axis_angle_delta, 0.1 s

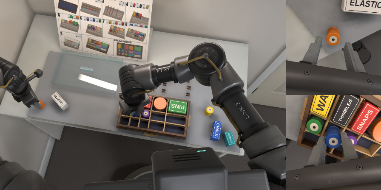R 430 73 81, 0 0 -100, 40 -92 0, 30. L 507 489 80, 0 0 -100, -86 -51 0, 44. Base. Camera 103 57 1113, 35 -2 -93, -8 -100 -1

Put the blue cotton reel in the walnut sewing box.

right position: -0.1 0.0 -0.7; rotation: -0.01 -0.95 0.32 0.1; gripper: 2.6
left position: 0.0 0.0 0.0
base: 0.0 0.0 0.0
